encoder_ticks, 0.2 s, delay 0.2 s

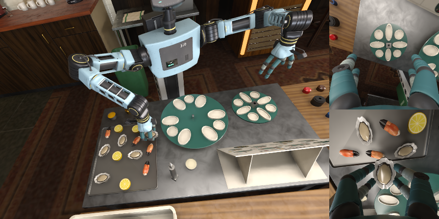R joints -28 120 19 121 -74 67 66, 402 -312 125, 1 -1 -100, -90 44 -1, 37, tips 19 -26 131, 19 27 131, -19 27 131, -19 -27 131. L joints 110 68 -88 98 -80 109 -59, 451 355 272, 0 0 -100, 0 -100 0, 112, tips 19 66 131, 19 -66 131, -19 -66 131, -19 66 131. Torso joints 656. Base. Camera 864 -310 824, -63 14 -77, 39 91 -15
1725,3410,2267,3424,1211,2806,2800,37,19,-26,131,19,27,131,-19,27,131,-19,-27,131,3295,2822,1051,3158,1142,3292,1382,112,19,66,131,19,-66,131,-19,-66,131,-19,66,131,656,0,0,2048

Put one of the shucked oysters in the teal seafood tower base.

1692,3522,2379,3565,1250,2752,2964,22,19,-16,128,19,10,126,-19,10,126,-19,-11,126,3296,2822,1051,3158,1142,3293,1382,112,19,66,131,19,-66,131,-19,-66,131,-19,66,131,655,0,0,2048
